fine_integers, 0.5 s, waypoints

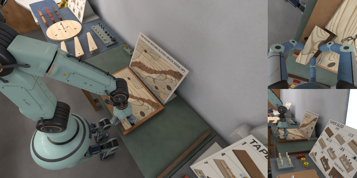R 263 -119 31, -2 -10 -99, 99 13 -4, 42, tips 0 -32 133, 23 15 132, -23 15 132. Base. Camera 208 -352 693, 23 49 -84, 90 -44 0
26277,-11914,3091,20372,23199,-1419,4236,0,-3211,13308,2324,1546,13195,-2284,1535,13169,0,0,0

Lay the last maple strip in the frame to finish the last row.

26160,-11311,2350,20405,23215,-1421,2709,0,-2521,13077,2167,1120,13074,-2094,1140,13002,-13,1,0
